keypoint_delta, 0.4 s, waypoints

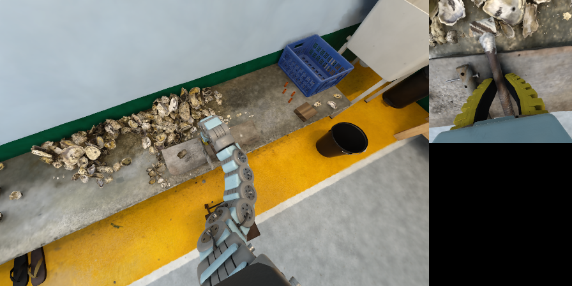R -34 858 343, 0 100 0, 87 0 49, 17. Base. Camera 904, 0 93 36, 100 0 0

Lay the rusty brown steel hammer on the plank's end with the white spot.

R501488499512501507488501493 B500500500
